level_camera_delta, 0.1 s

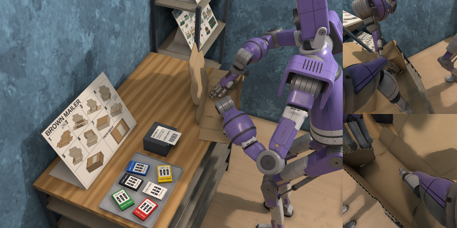R 304 1222 1452, 32 95 -2, -95 32 1, 30, tips 55 104 74, 27 144 97, 4 153 102, -18 145 97. L 252 1211 1235, -1 100 0, -20 0 -98, 96, tips 15 12 123, 21 -106 124, 4 -106 125, -13 -106 122. Base. Camera 2067, 0 68 73, 100 0 0

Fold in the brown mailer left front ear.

R509512500499500488485t500500500i499500500m502475520r500500500 L495500512t500500500i500500500m500499500r500500500 B500500500
